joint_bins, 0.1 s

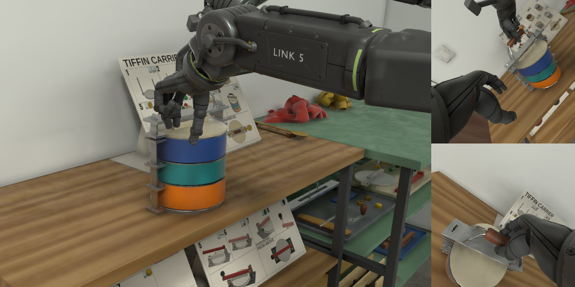R joints 104 -2 -115 68 78 -81 112, 603 32 232, -1 6 -100, 78 -62 -4, 9, tips 12 28 104, 20 49 106, 5 50 104, -8 34 54, -18 33 49. L joints 56 65 -57 103 85 -46 -11, 557 248 214, 15 -13 -98, -74 65 -19, 46, tips 13 -10 105, 20 -69 105, 6 -69 105, -8 -34 56, -18 -33 50. Torso joints 789. Base. Camera 366 941 414, 19 -94 -29, -98 -21 3

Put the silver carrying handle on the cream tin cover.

128 128 128 128 128 128 128 21 128 128 128 128 128 128 128 128 128 128 128 128 128 128 128 128 128 128 128 128 128 128 146 128 128 128 128 128 128 128 128 128 128 128 128 128 128 128 128 128 128 128
